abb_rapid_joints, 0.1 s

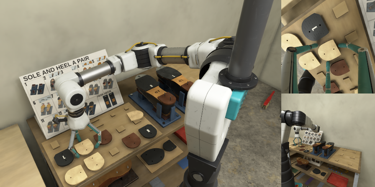R joints 73 11 -84 82 -109 89 -28, 481 105 23, 1 0 -100, 16 -99 0, 84, tips 0 -48 199, 42 24 199, -42 24 199. Torso joints 364. Base. Camera -67 510 823, 42 -66 -62, -84 -54 0
MoveAbsJ [72.8,10.6,-84.5,82.4,-109.4,89.4,-28.3], vmax, fine, tool0;
g_MoveTo 83.6;
Set_thumb [0.0,-47.9,199.3];
Set_index [41.8,24.3,199.0];
Set_middle [-42.1,23.9,199.4];
Set_torso [363.7];
Set_base [0.0,0.0,0.0];

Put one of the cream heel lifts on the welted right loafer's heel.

g_MoveTo 75.1;
Set_thumb [0.0,-42.9,199.3];
Set_index [37.7,21.3,199.0];
Set_middle [-37.1,21.9,199.4];
Set_base [0.1,0.0,0.0];
